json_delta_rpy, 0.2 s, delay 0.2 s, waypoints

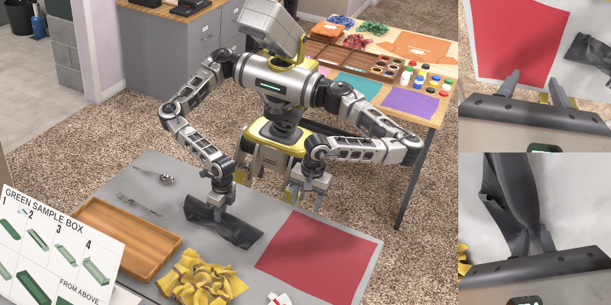R 429 7 837, 0 0 -100, -100 1 0, 23. L 391 277 1001, 0 -1 -100, 0 -100 0, 60. Base. Camera 1433 566 1952, -71 -38 -59, -50 86 5

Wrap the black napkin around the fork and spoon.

{"right": {"position": {"x": 0.0, "y": -0.1, "z": 0.1}, "grip": 0.14}, "left": {"position": {"x": 0.0, "y": -0.6, "z": 0.1}}, "base": {"forward": 0.2, "left": -0.1, "turn_left": 0.0}}
